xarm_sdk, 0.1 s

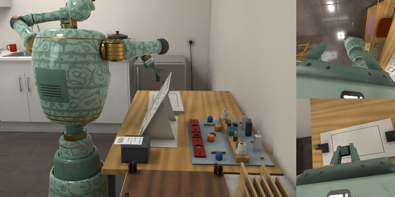R 580 -278 188, 22 -54 -81, -93 -38 0, 24. L 394 296 369, 0 0 -100, 0 -100 0, 110. Base. Camera -1291 -983 609, 88 37 -28, 38 -92 -2
right.set_servo_cartesian([579.8, -277.6, 187.7, 179.9, -35.8, -67.9])
right.set_gripper_position(188)
left.set_servo_cartesian([394.3, 295.6, 368.6, 179.8, 0.0, 0.0])
left.set_gripper_position(850)
base.move(0.0, 0.0, 0.0)

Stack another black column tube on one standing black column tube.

right.set_servo_cartesian([580.3, -264.8, 186.2, 180.1, -35.6, -67.9])
right.set_gripper_position(2)
left.set_servo_cartesian([394.0, 295.0, 368.8, 179.7, 0.0, 0.0])
base.move(-0.1, 0.0, 0.0)
